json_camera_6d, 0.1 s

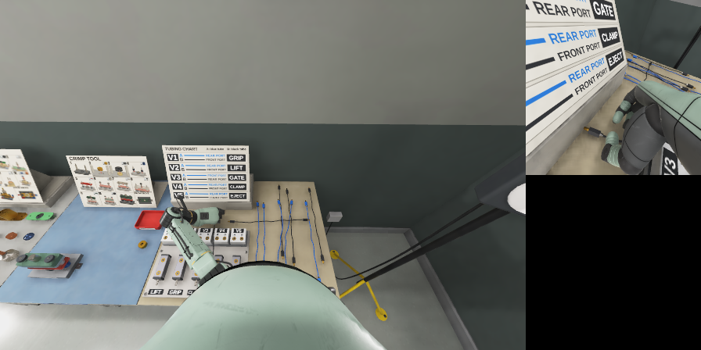R -264 218 960, -6 34 94, 99 -12 10, 8, tips 22 37 128, 24 76 131, 8 53 89, -13 48 79. Base. Head 0 49. Camera 903, 0 -66 -75
{"arm": {"position": [-0.264, 0.218, 0.960], "rotation": [-0.145, -0.934, 0.326, 0.988, -0.117, 0.102], "gripper": 0.008, "thumb": [0.022, 0.037, 0.128], "index": [0.024, 0.076, 0.131], "middle": [0.008, 0.053, 0.089], "ring": [-0.013, 0.048, 0.079]}, "base": [0.000, 0.000, 0.000], "head": [0.001, 0.851]}

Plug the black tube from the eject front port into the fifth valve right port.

{"arm": {"position": [-0.265, 0.221, 0.965], "rotation": [-0.145, -0.934, 0.327, 0.988, -0.118, 0.102], "gripper": 0.008, "thumb": [0.022, 0.037, 0.129], "index": [0.024, 0.077, 0.131], "middle": [0.008, 0.053, 0.089], "ring": [-0.013, 0.048, 0.080]}, "base": [0.000, 0.000, 0.000], "head": [0.002, 0.852]}
